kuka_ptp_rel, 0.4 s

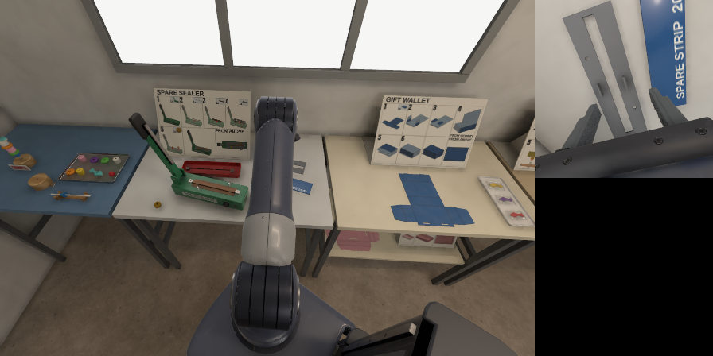R joints 57 74 43 0 63 -78, 403 -527 815, 0 0 -100, -36 93 0, 72. Torso joints 530. Base. Camera -13 90 1551, 39 -51 -77, -80 -60 0

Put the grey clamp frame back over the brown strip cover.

PTP_REL {A1 1.31, A2 2.22, A3 -4.45, A4 0.01, A5 2.22, A6 -1.33}
